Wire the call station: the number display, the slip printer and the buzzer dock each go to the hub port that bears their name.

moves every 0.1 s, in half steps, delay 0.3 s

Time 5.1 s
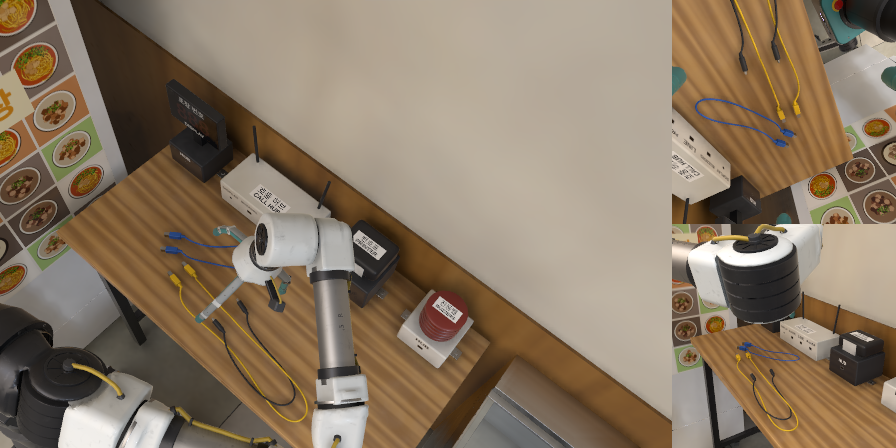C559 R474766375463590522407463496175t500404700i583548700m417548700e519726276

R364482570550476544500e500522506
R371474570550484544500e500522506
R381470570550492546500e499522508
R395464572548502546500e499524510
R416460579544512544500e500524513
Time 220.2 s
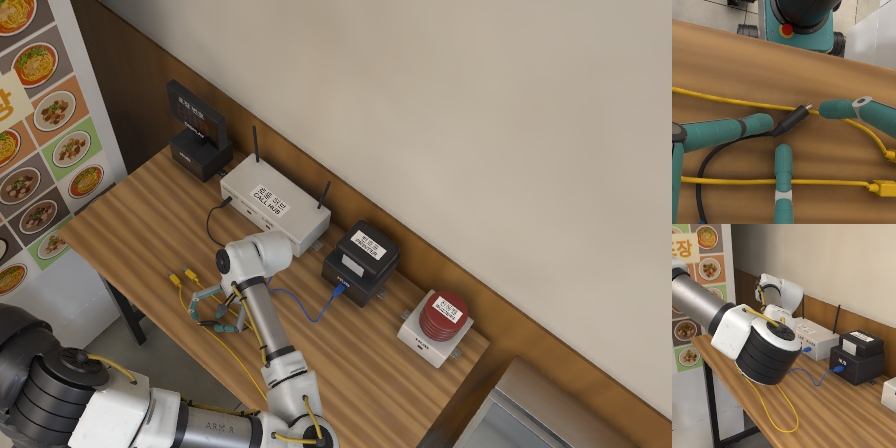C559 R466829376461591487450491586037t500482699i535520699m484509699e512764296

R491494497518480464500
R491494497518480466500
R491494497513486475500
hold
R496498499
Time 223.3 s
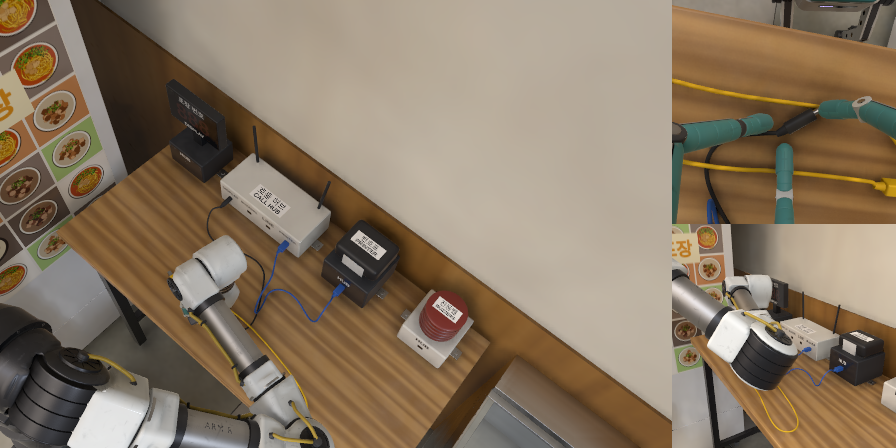C559 R466830376490599499450496586037t500482699i535520699m486509699e511766295

R515500501
hold
R503498499i499500500
Ri498499500
Ri497499501
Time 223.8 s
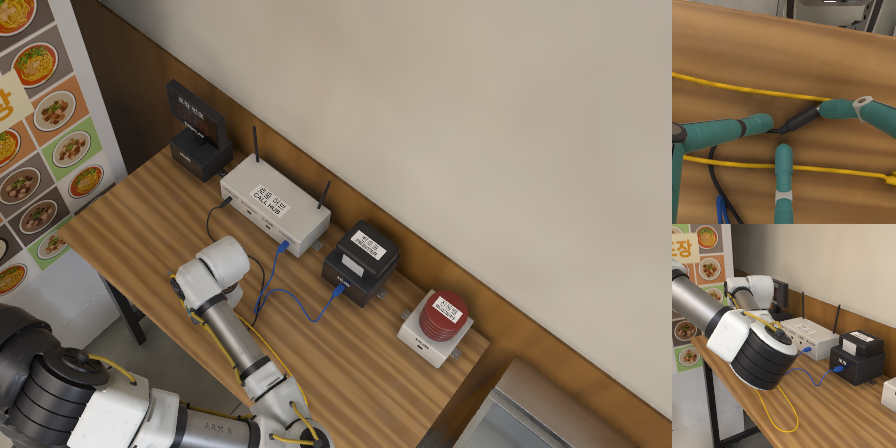C559 R468830377491600499451496587037t500482699i535520699m485509699e511766294

hold
hold
Ri498499499
hold
R496500501i500499498
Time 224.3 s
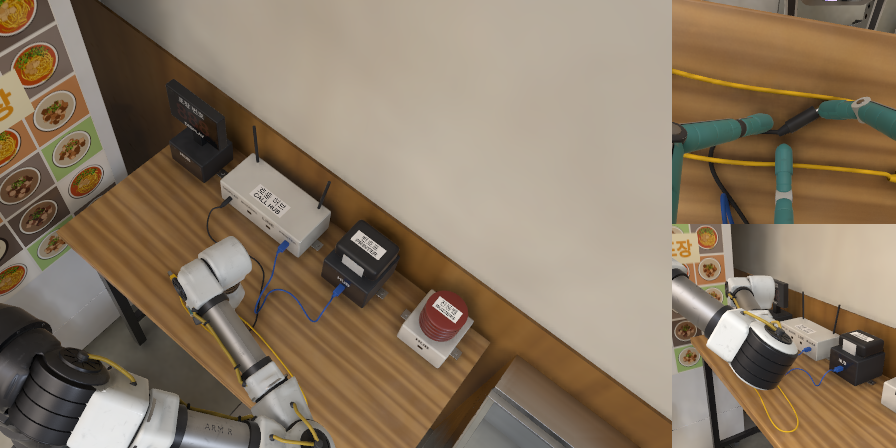C559 R469830376491600499451496587037t500482699i534520700m485509699e511765294

R496502501501500498500i502500499
R494502500
R494502498499500496500i501501501
R494502498i501501502
R494502498i500501502
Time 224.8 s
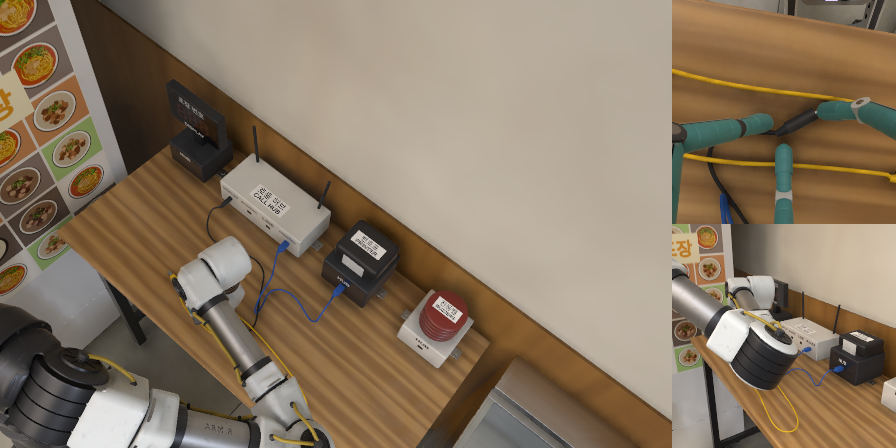C559 R469831377491600499451496587036t500482699i534519699m485509699e511765294

hold
Ri498500500
Ri498500499m500501501
Ri498499498
hold
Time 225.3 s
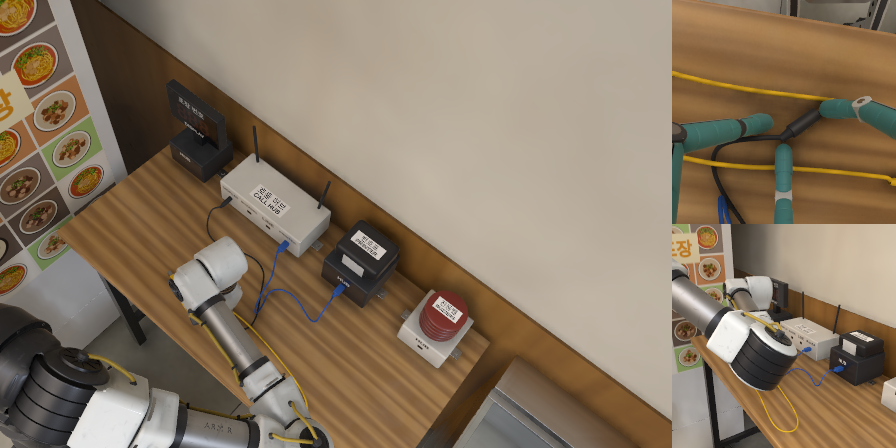C559 R468831376493600499451497587038t500482699i535521700m485508699e511766294

Ri500499499m500502501
Ri501500500
Ri502500501
Ri502500502m499503501
Ri501500501
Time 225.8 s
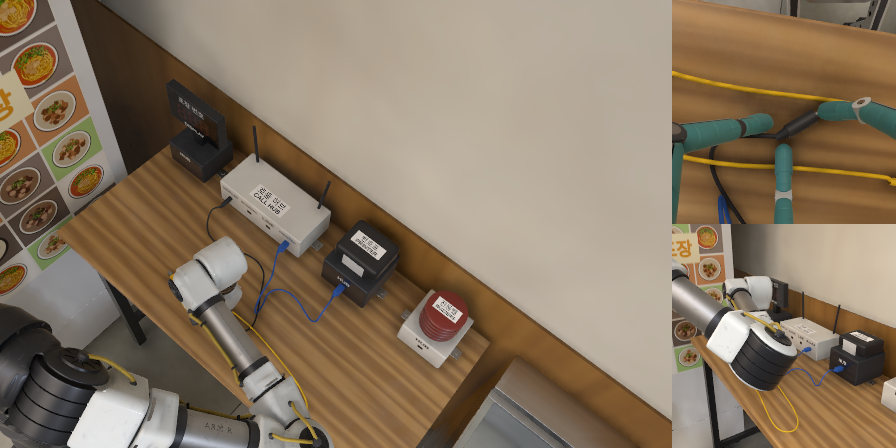C559 R469831376493600499451497587036t500482699i534520699m485509700e511766294

Ri499500500
Ri498500499
Ri497500499
Rm498503500
Ri499500500
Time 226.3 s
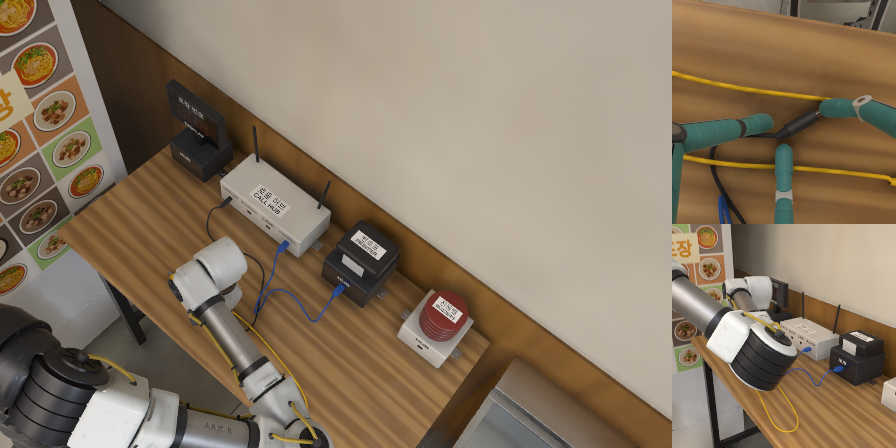C559 R469831376493600499451497587038t500482699i536520700m485509700e511766294

Ri501500500
Ri502500501
Ri503500501m499501501
Ri501500501m499500502
Ri499500500m500498502
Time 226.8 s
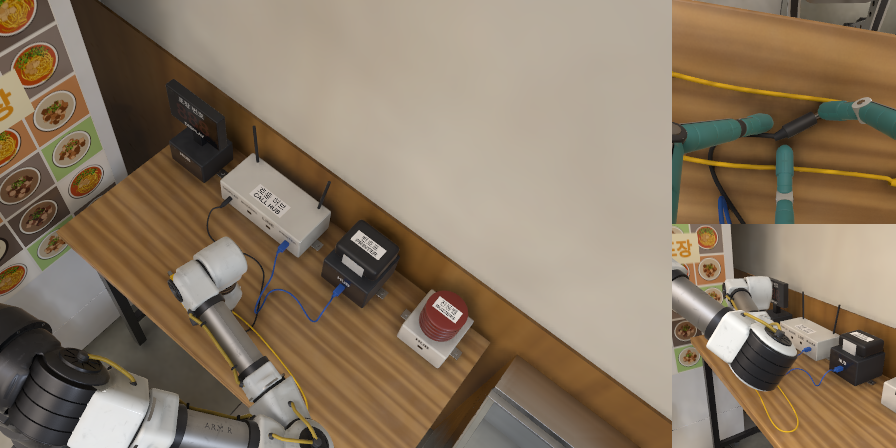C559 R468831376493600499451497587037t500483699i534520699m484510699e511766294

Rm501498501
Rm501497501
Rm500498500
hold
Rm499499499
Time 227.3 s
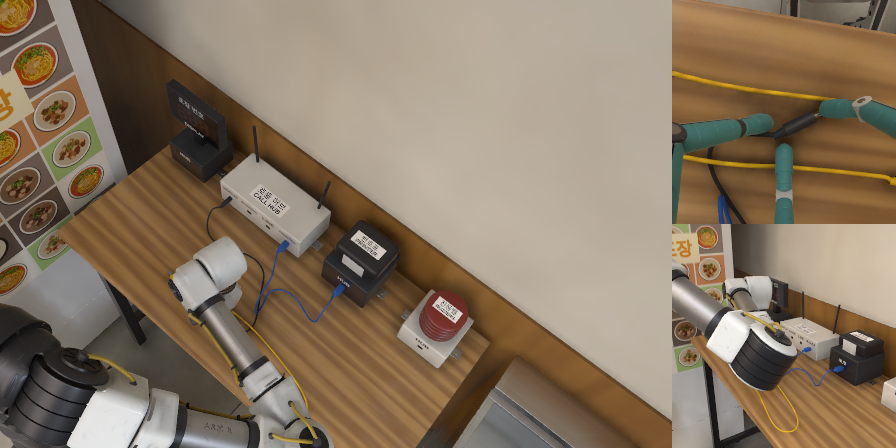C559 R468831377493600499451497587038t500483699i535520700m485509700e511766294

Rm499499498
Rm498500499
Rm498501499
Rt500504501i499499499m505499501
Rm505499501
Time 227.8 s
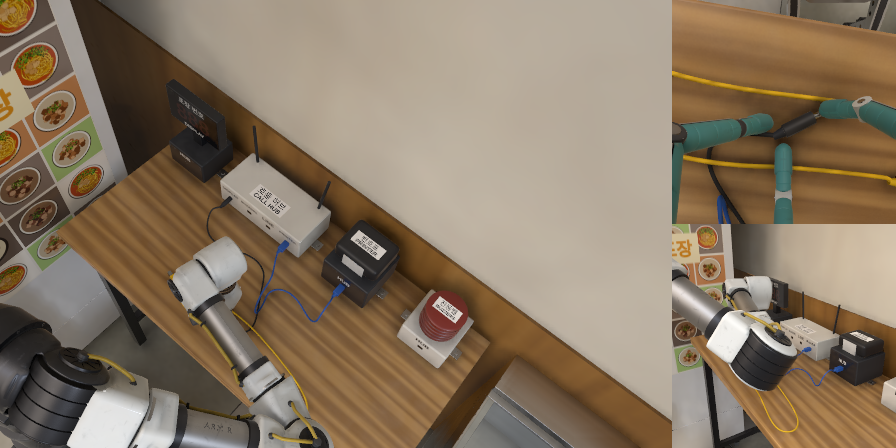C559 R468831376493600499451497587037t500483699i535520700m485508699e511766294

Rt500503501
Rm505497500
Ri500501500
hold
hold
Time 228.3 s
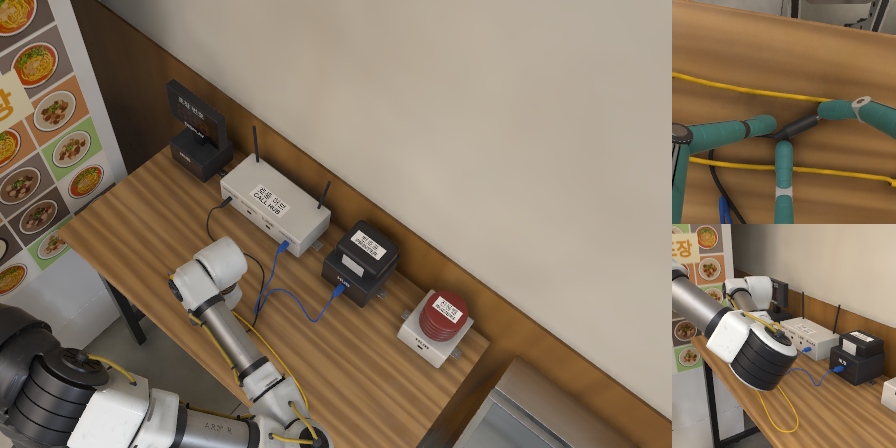C559 R469831376493600498451498587032t500486700i534519699m488507699e511766294

hold
hold
hold
R496500505490500499500
R496500507480498497500
R495500509480498497500m501499500
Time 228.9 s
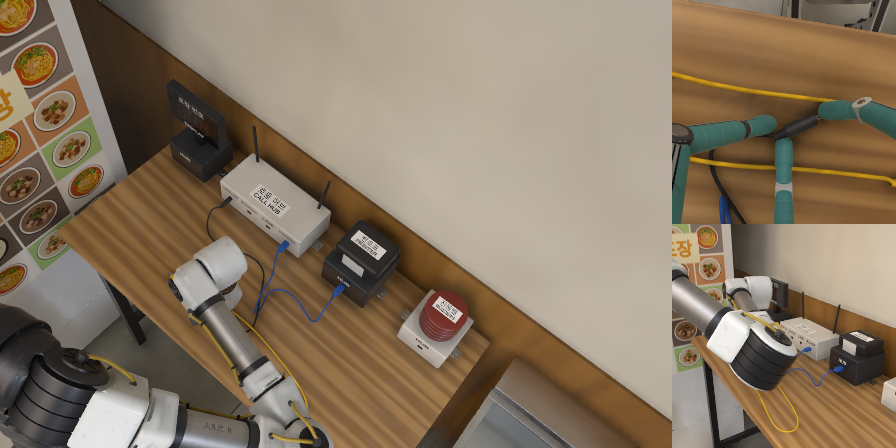C559 R469831376493600498451498587029t500486700i534520699m492505699e511766295

R496498505i501500501m502499500
R496498501496500499500t500501500m502500501
Ri501500501m502501501
hold
R498500499i499500500m502502500
